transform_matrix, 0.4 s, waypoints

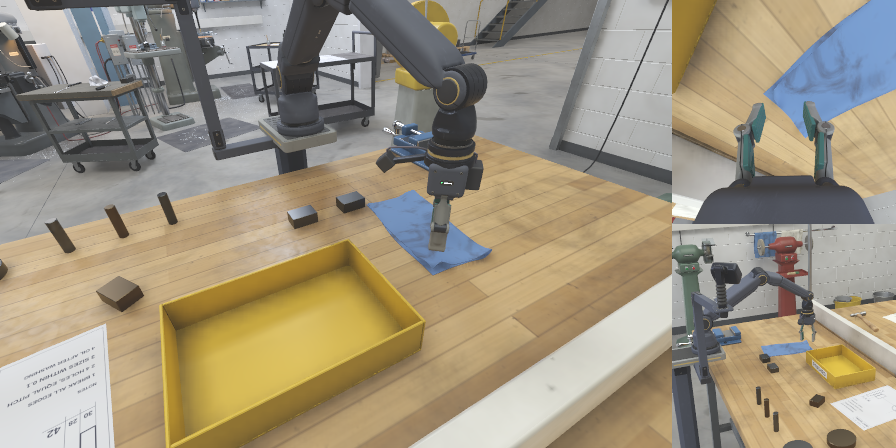R 640 32 66, 1 0 -100, -73 69 0, 50. Camera 959 -302 386, -75 35 -56, 45 89 -5
matrix: -0.688 -0.726 0.005 0.640 -0.726 0.688 0.000 0.032 -0.003 -0.004 -1.000 0.066; gripper: 0.050

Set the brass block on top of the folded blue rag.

matrix: -0.705 -0.709 -0.002 0.617 -0.709 0.705 -0.002 -0.030 0.003 0.000 -1.000 0.122; gripper: 0.054
